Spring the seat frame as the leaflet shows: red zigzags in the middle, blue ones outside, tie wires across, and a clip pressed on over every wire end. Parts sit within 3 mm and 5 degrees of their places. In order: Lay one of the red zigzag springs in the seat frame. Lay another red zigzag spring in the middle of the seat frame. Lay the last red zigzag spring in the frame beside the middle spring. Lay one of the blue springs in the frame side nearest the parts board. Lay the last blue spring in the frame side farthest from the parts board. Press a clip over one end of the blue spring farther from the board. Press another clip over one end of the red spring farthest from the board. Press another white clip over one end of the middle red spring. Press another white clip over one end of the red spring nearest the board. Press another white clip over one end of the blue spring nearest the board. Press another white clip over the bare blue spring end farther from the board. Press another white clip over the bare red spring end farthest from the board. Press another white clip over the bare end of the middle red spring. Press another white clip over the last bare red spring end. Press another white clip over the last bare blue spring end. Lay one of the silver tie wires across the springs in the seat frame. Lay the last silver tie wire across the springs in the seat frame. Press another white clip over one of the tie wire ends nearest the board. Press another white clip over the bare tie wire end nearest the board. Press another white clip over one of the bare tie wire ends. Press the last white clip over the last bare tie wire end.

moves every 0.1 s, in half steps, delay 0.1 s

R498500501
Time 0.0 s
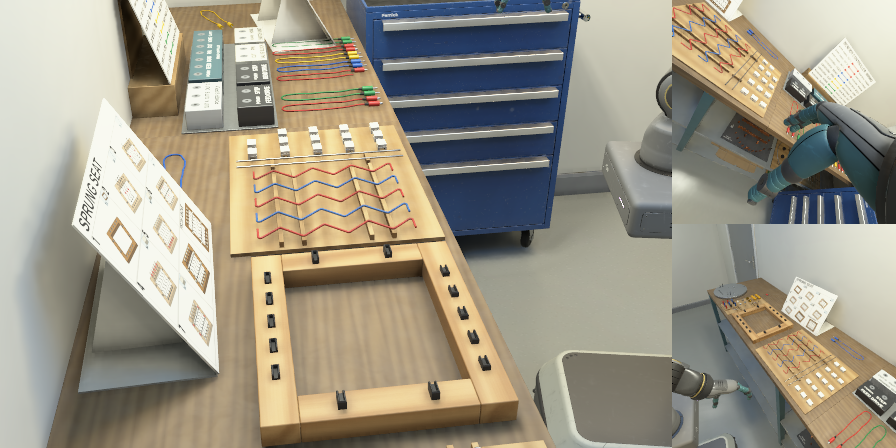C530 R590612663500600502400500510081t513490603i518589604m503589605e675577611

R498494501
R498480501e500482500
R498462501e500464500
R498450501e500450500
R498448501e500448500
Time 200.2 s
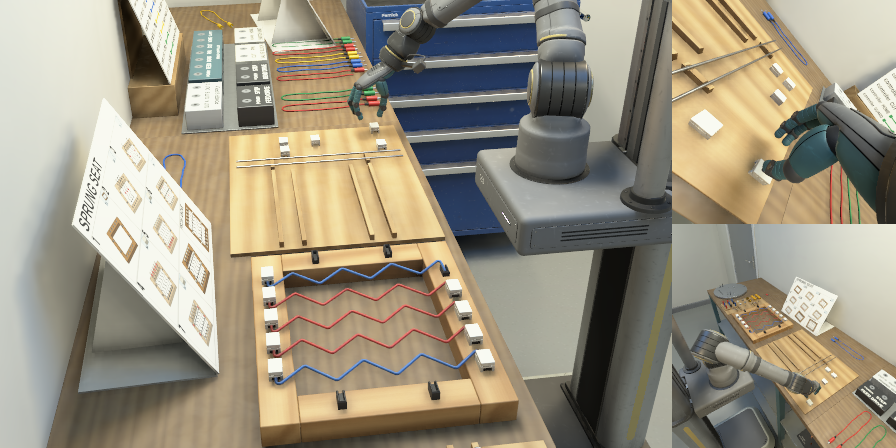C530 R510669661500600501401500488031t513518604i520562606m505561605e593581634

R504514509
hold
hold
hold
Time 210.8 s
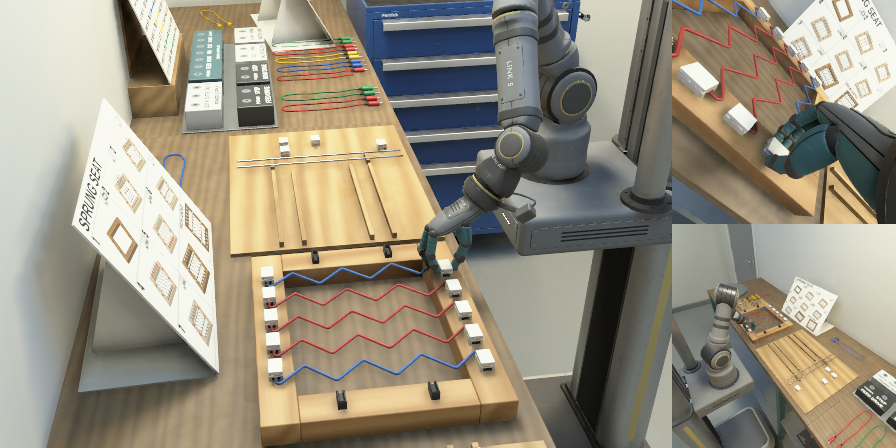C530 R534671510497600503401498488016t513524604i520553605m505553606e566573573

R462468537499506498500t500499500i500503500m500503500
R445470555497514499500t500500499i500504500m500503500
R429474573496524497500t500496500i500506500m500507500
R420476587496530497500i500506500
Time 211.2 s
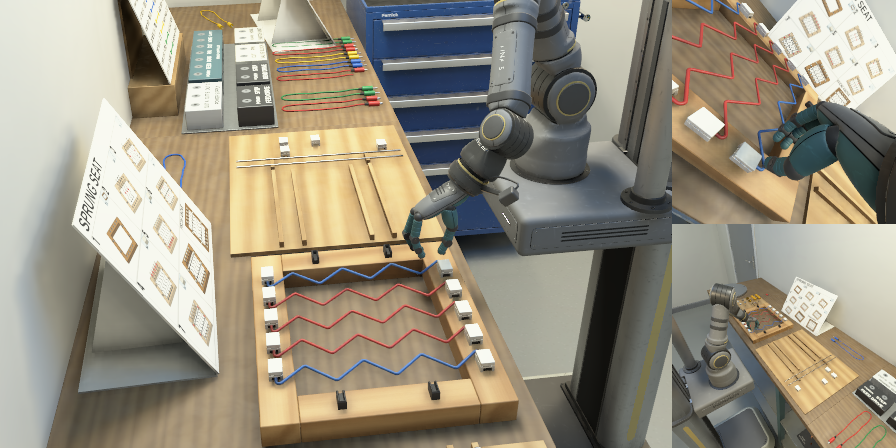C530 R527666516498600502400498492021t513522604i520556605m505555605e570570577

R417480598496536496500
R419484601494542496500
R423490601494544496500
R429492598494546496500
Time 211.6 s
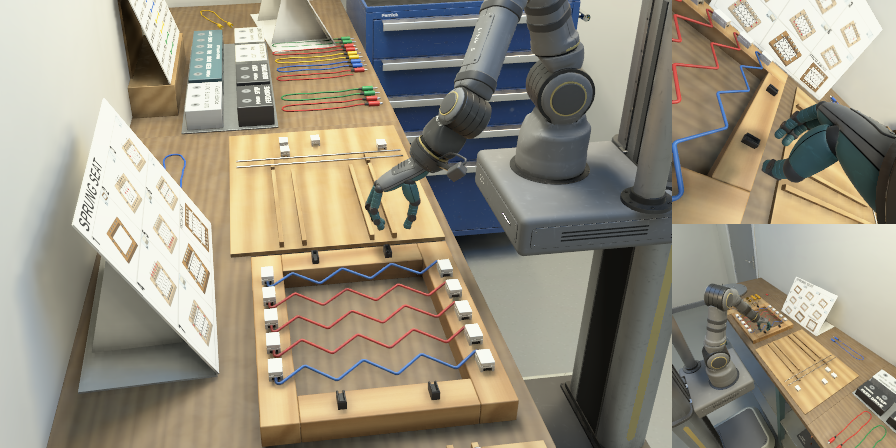C530 R514663532501600498401501514030t513518605i520561605m505561605e574568582

R435494598494544496500
R440496595494544496500
R446498592496544496500
R449498590496546496500e478508522
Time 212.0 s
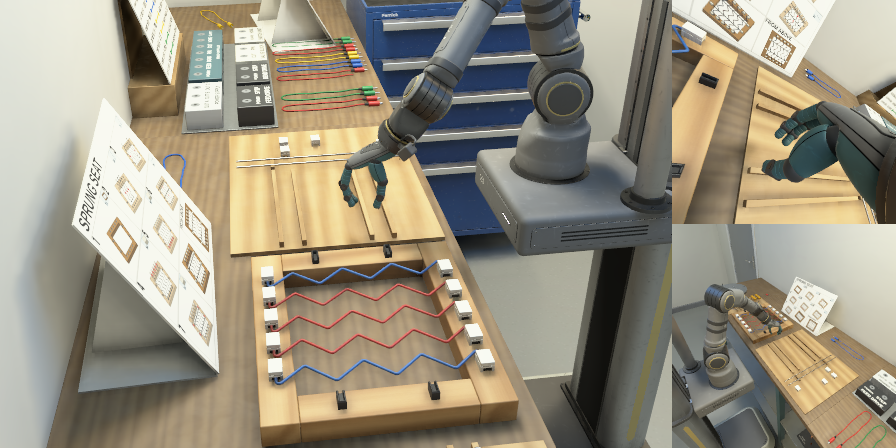C530 R503662549502600494408504540030t513518605i520561605m505561605e574568585

R450498592496546496500
R453498593494544496500
R455500594494544496500
R458502595494544496500
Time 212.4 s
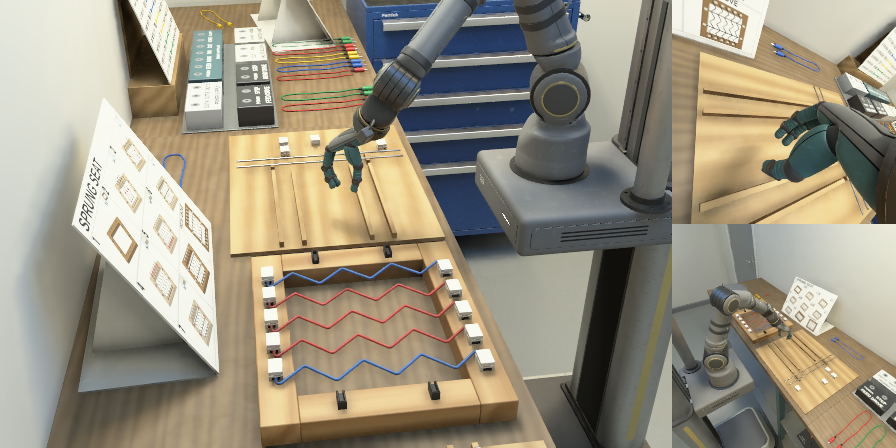C530 R495662564503599490423509563030t513518605i520561605m505561605e570569589

R461502596494546496500
R463502599494544496500
R464504603494544496500
R466504606496544496500
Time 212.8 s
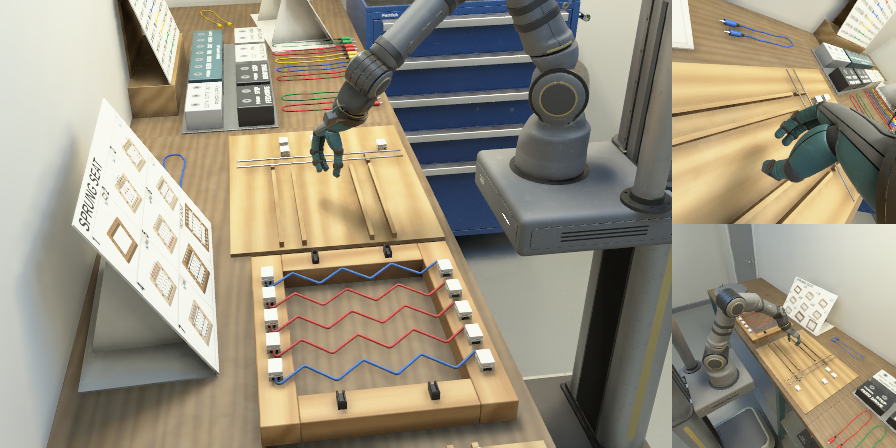C530 R488662581502599485443513581030t513518605i520561605m505561605e566571593

R469506612496546496500
R472510619494544496500
R479514627495542498500e474522542
R486518628495538498500
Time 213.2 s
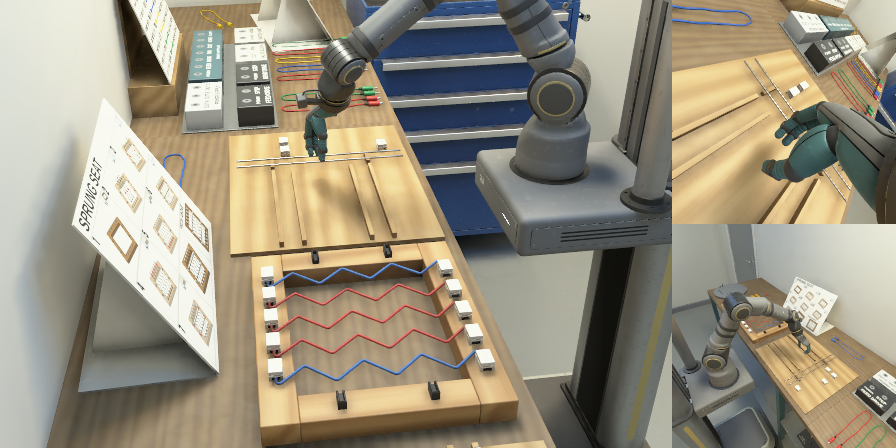C530 R483664600500598481466518592030t513518605i520561605m505561605e561574597

R494522622496532497500
R498526608496526497500
R503530586499516498500
R505532563500508500500
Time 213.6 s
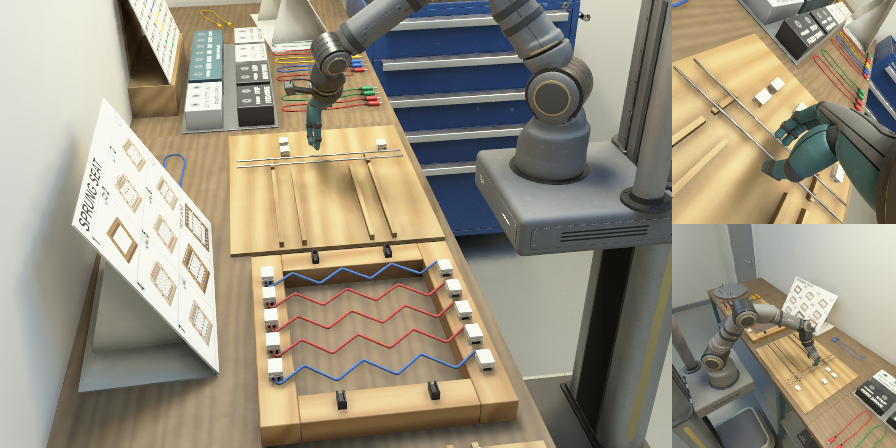C530 R482667620498598479485521597030t513518605i520561605m505561605e558578605

R504530538
R501524520
R500514509
hold
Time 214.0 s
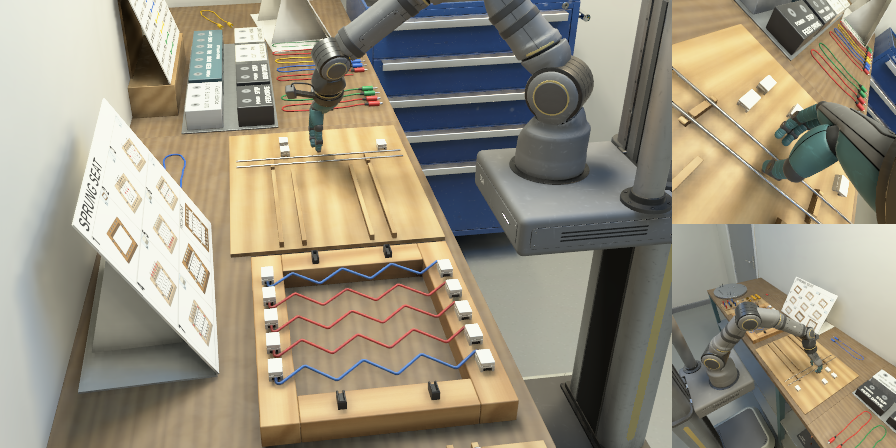C530 R482672627498598479487521597030t513518605i520561605m505561605e556580608

hold
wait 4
R501500497
hold
hold
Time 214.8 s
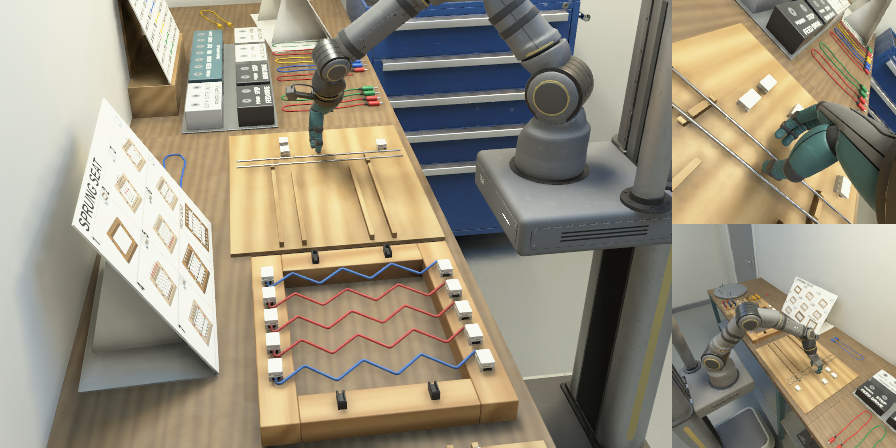C530 R482673627498598479487521597030t513518605i520561605m505561605e555580608

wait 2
Rt500497501i500504501m500497498
Rt500488502i498513502m499486489
Rt500479500i495520500m499477474
Rt500476498i494522498m500479466
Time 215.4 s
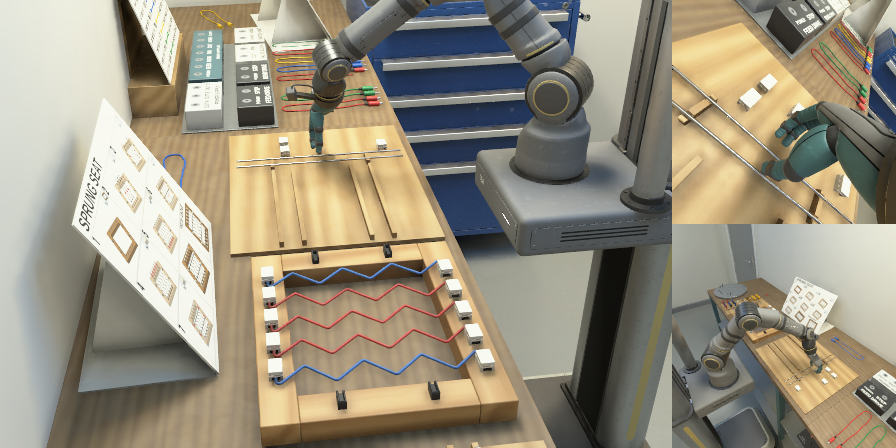C530 R482673627498598479487521597034t513514606i520565607m505557603e556580608

Rt500481497i495517497m501488471
hold
Rm501499493
Rm500500496
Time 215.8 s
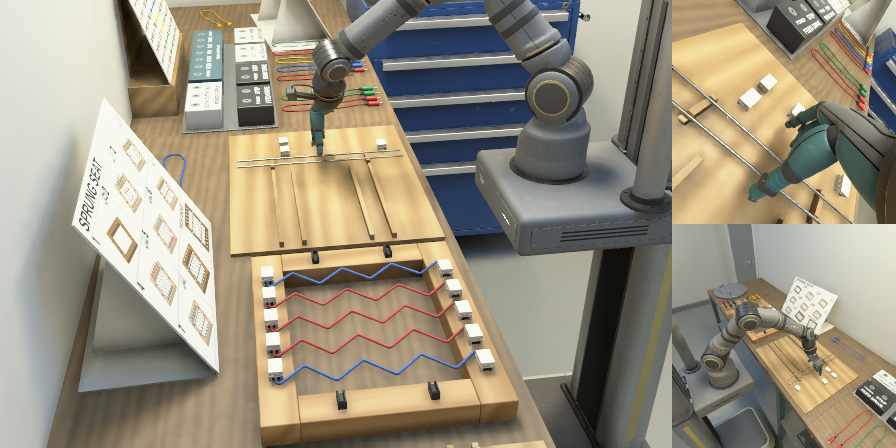C530 R482673627498598479487521597059t513491604i514588604m505536567e556580608

Rt500502501i499497501m500501496
Rt500508501i499492499
Rt500511498i499488494
Rt500512494i500488490
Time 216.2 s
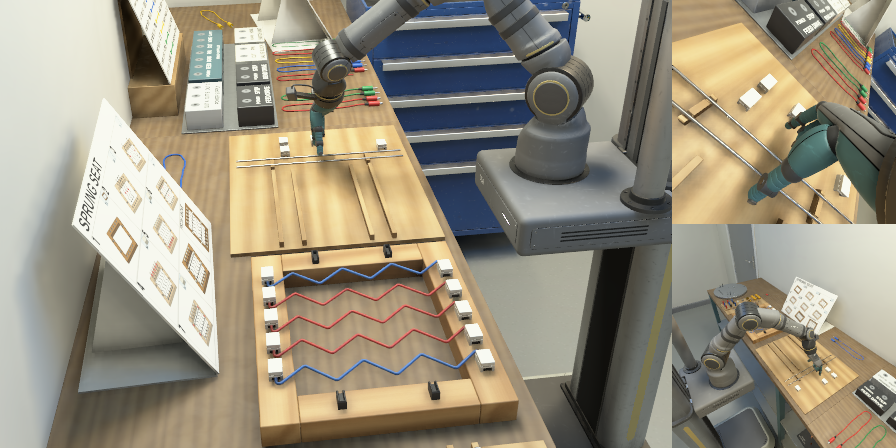C530 R482673627498598479487521597057t513491604i513584605m505536563e556580608

Ri500489487
Ri501490491
Rt497498492i501490495
Ri501491499
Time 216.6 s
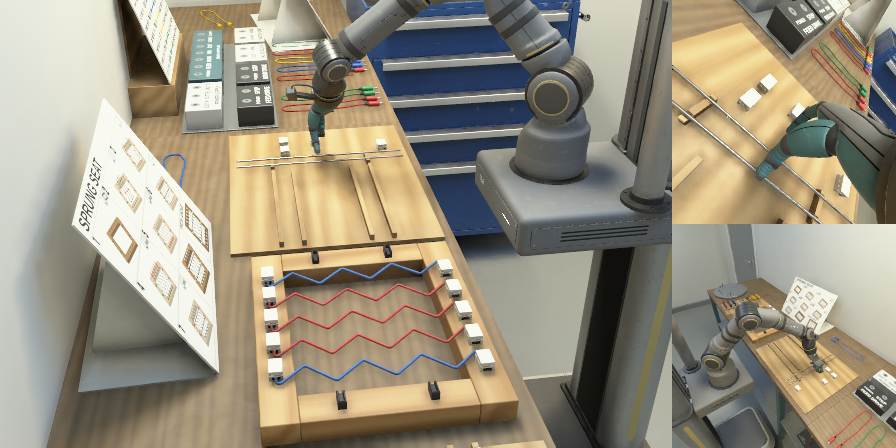C530 R482673627498598479487521597031t514509605i513568593m505537562e556580608

Rt499499487i501488500
Rt500506491i501495500
Rt501511495i501495500
Rt501511497i501497500
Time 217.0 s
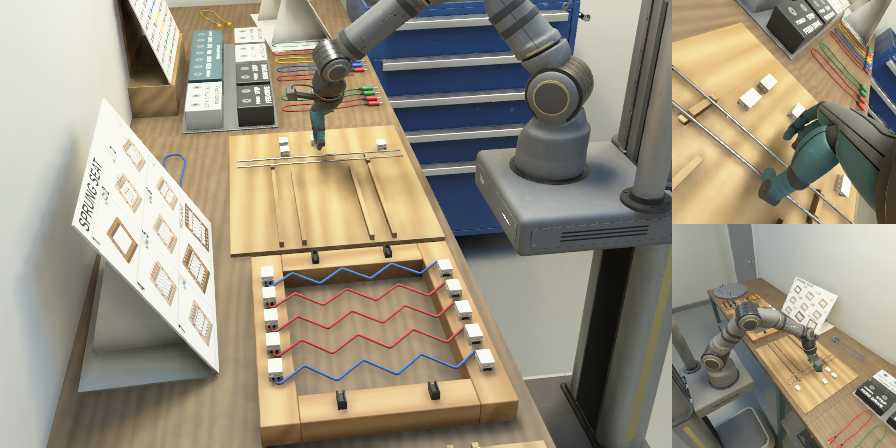C530 R482673627498598479487521597026t513508593i514556592m505537562e556580608

Rt501510499i500497500
Rt501509500
Rt501505500
Rt500499499i501496499
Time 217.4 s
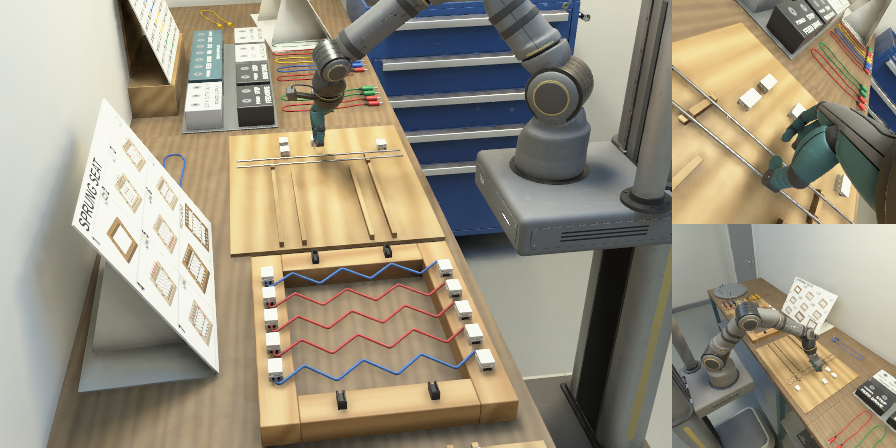C530 R482673627498598479487521597012t514520591i515554592m505537562e556580608

Rt500498500i500499500
Rt500503500
Rt500504500
hold
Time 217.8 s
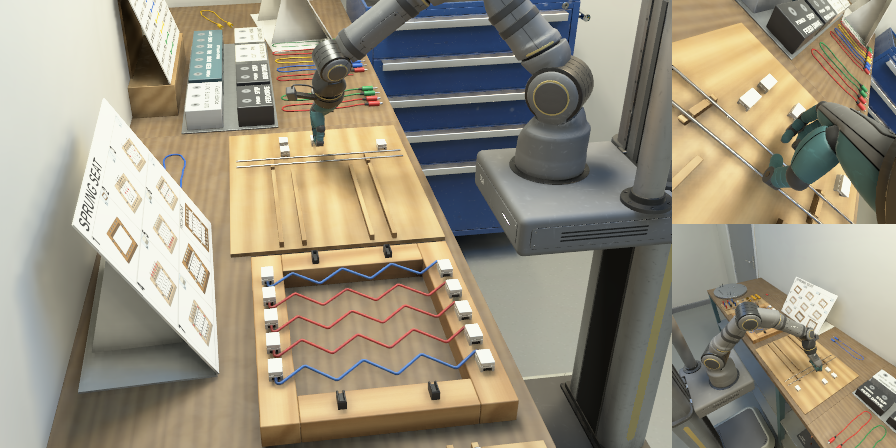C530 R482673627498598479487521597010t514521591i515552591m505537562e556580608

Rt500503498i501497498m500500499
Rt500501500i500501500m500500501
hold
Rm500500501
hold
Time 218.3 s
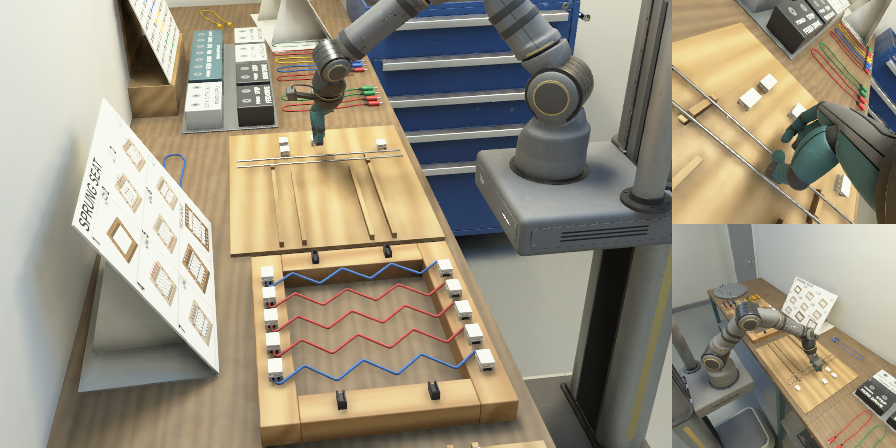C530 R482673627498598479487521597006t515526590i515553591m505536562e556580608

R500502500
R500506500499500503500
R500510500499502507500
R502512499498504510500
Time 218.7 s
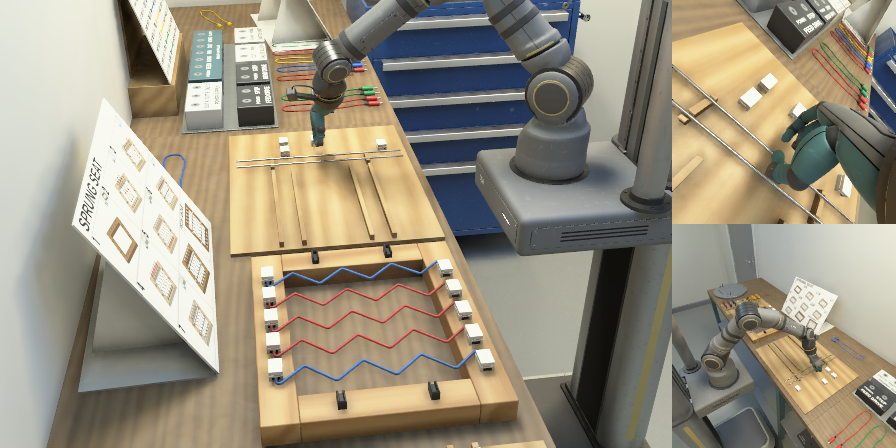C530 R482674626497598479486521597007t515526590i515553591m505537563e555580608

R502512499498504514500
R503512501497504517500
R501512502498504519500
R503512501497504517500
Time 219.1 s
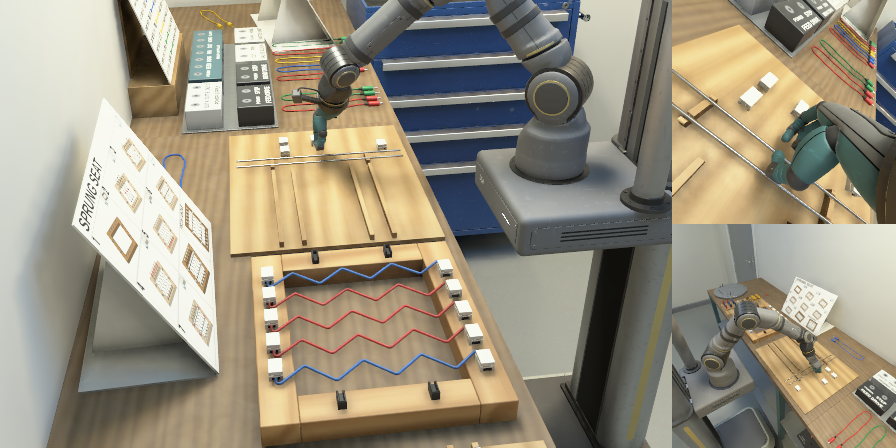C530 R483676626488597478487521597007t515526590i515553591m505537563e556579607

R502512499498504514500
R502512499497504513500
R502512499498502510500
R503514501
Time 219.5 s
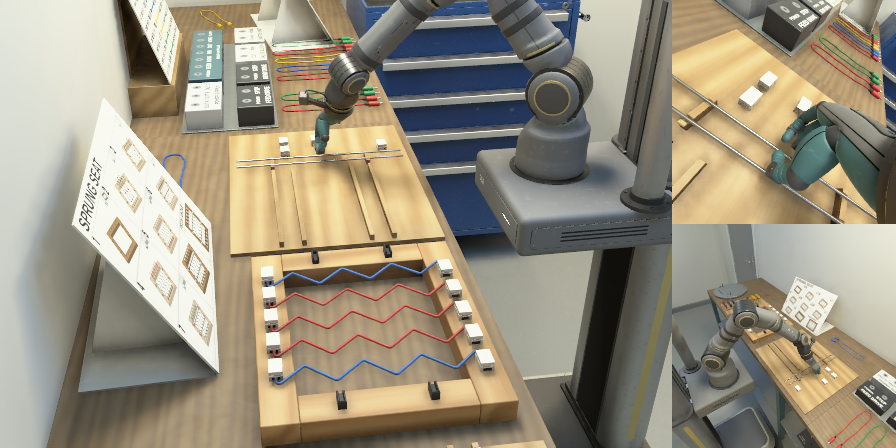C530 R483678626479595477488521597007t515526590i515553591m505537563e557578606

R500512500
R499510503
R498506501
hold
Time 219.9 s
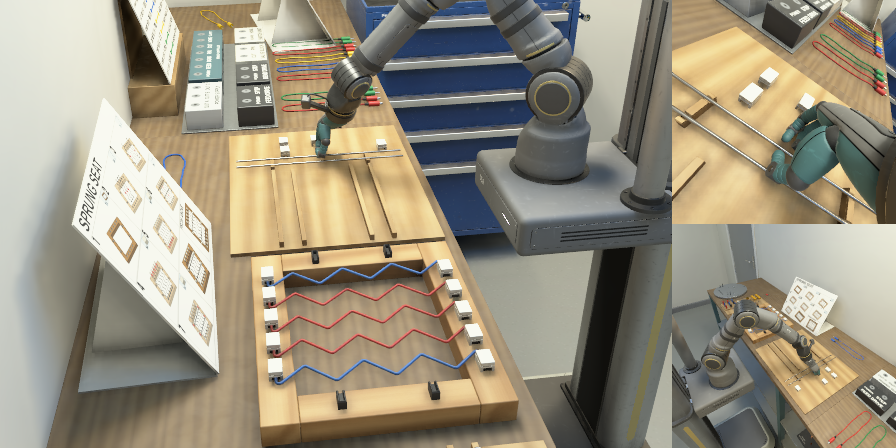C530 R483680626477595477487521597007t515526590i515553591m505537563e557579606

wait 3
Rt500505500i500495500
hold
hold
Rt500503500i501495500
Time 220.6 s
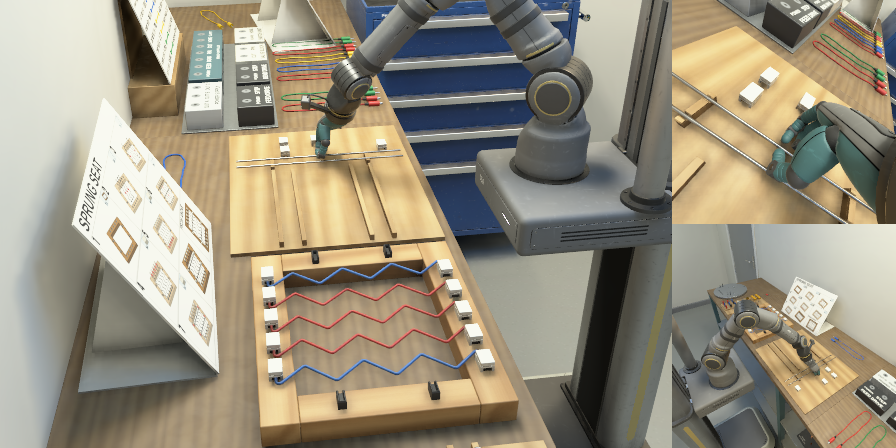C530 R483680626477595477487521597002t515529590i515550592m505537563e556579606

Ri501495500
Rt500502500
Rt500503500i500495500
Rt500504500
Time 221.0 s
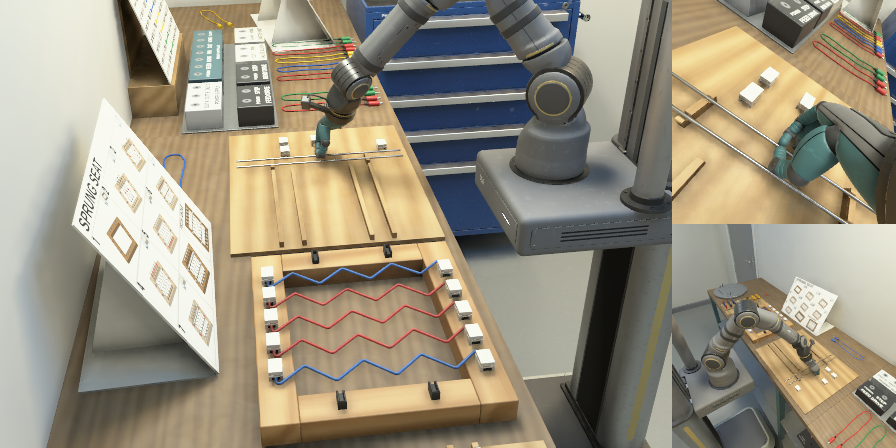C530 R483680626477595477487521597000t515531591i516545592m505536563e556579606

Rt500500499i500499499
Rt501502497i501497497m500500498
Rm500500497
Rt501504498i501496498
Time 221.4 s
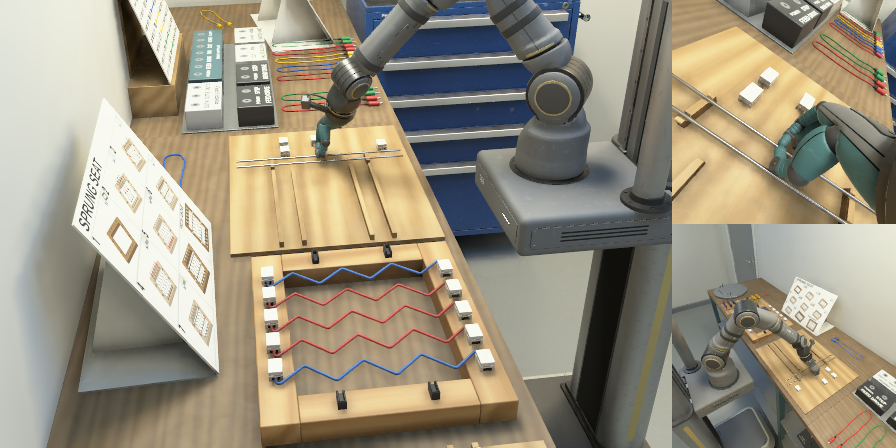C530 R483680626477595477487521597000t515532590i516544591m505537562e556579606

Rm500500497
Rt500504499m500500497
R500498500
R500494500m500500497
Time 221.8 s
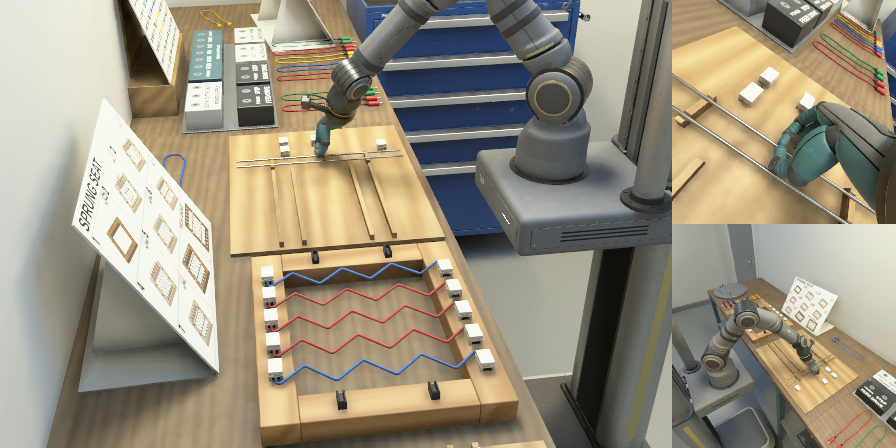C530 R483680626477595477487521597000t515532590i516544591m505537559e556579606

R500486500
R499478498
R497468495t500504498m500500498e517488503
R497458486
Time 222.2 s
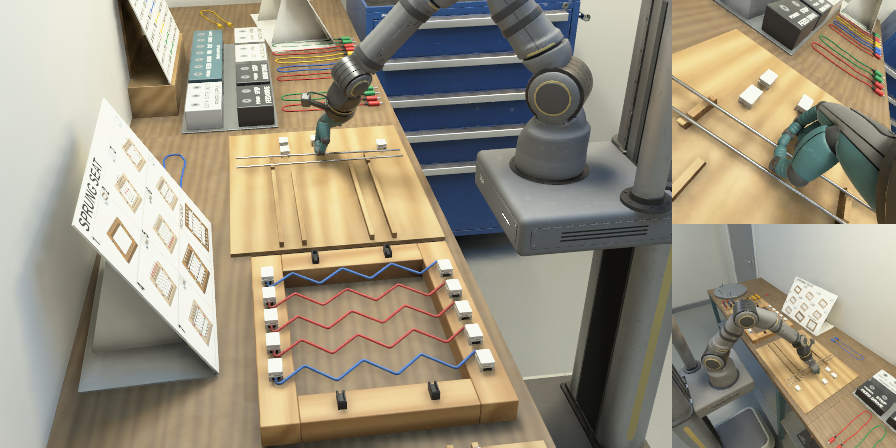C530 R483678626477595477487521597000t515532590i516544592m505537556e557578605

R496452473t500503499i500497499m500501499
R494452456500496500500t500502499i500498499
R494456438501490502500m500500502
R496460421501486502500
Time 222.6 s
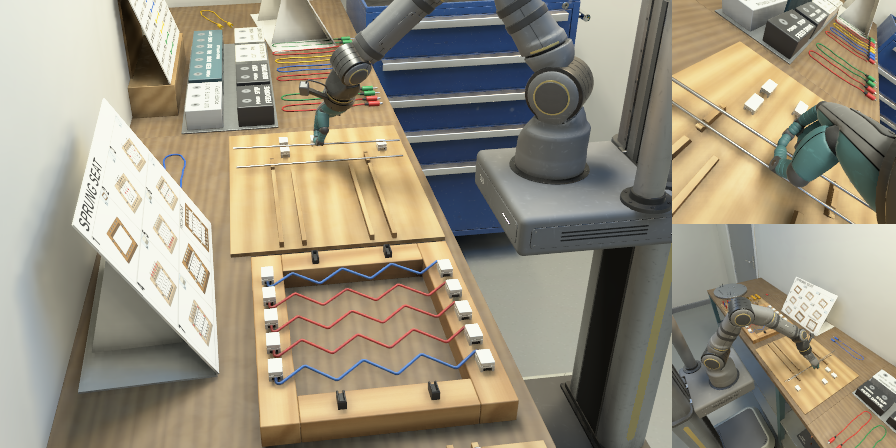C530 R482671622477595477487521597000t515532590i516544592m505537554e561575604

R499462409501480502500
R499464395501474502500
R503470385502468504500
R506474374502464504500
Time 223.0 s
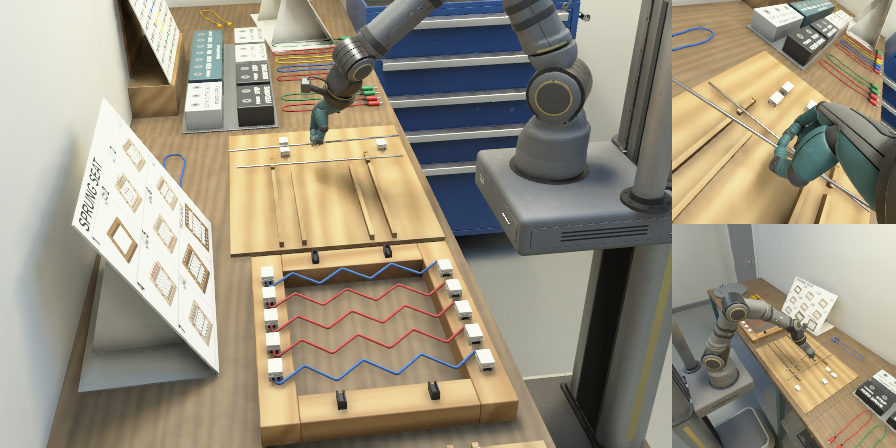C530 R482664607479594475476520595000t515532590i516544592m505537556e565572599

R510478368502460504500
R513480366502456504500
R516484367502454504500e515492481
R520488371503452505500
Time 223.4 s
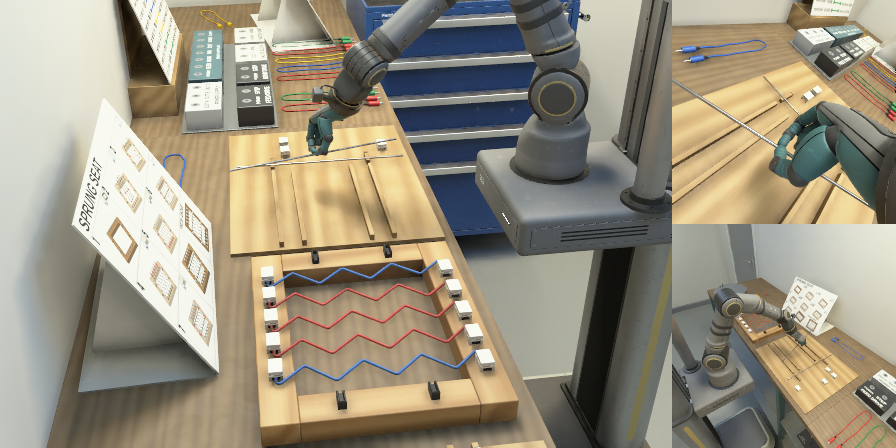C530 R483660585483594472454517587000t515532590i516544592m505537556e569570593

R522492375503452505500
R526494377501452506500
R529494380500452504500
R534494380502452504500
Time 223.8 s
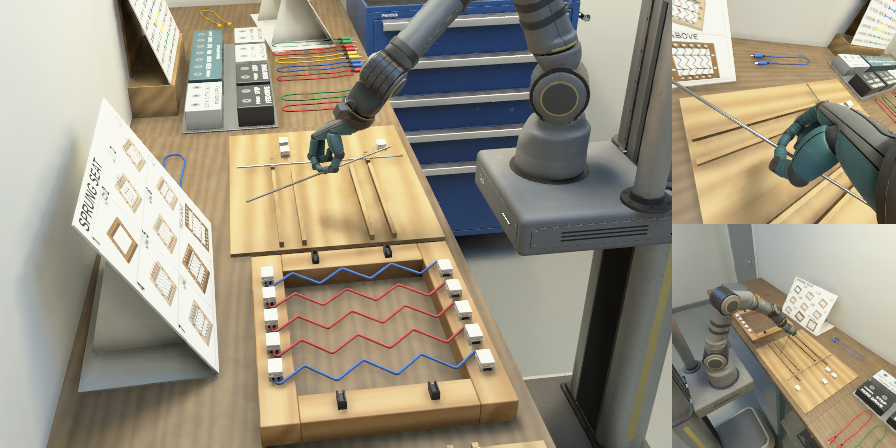C530 R487658562488595470431514571000t515532590i516544592m505537556e571569590

R537496381502452504500
R538498380503454505500
R540500379501454506500
R545502379503452505500e481510485
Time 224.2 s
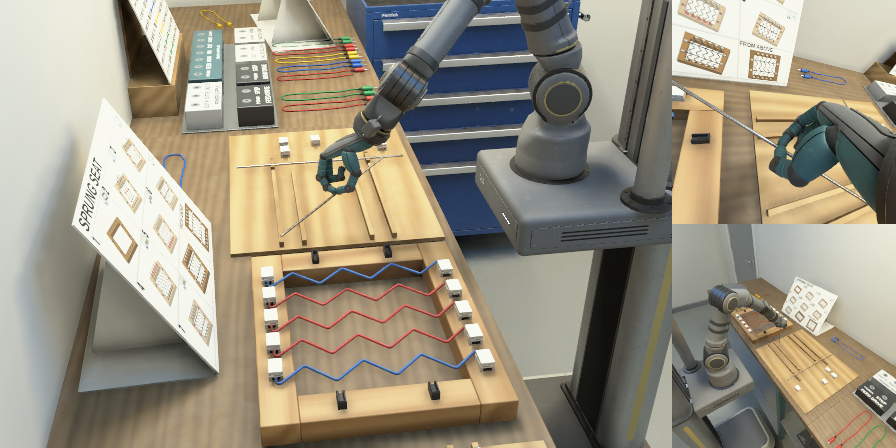C530 R493658541494595468413511549000t515532590i516544592m505537556e571569587

R550504377502452504500
R552504376502454504500
R556506376500456504500
R559508377500460504500i500497498
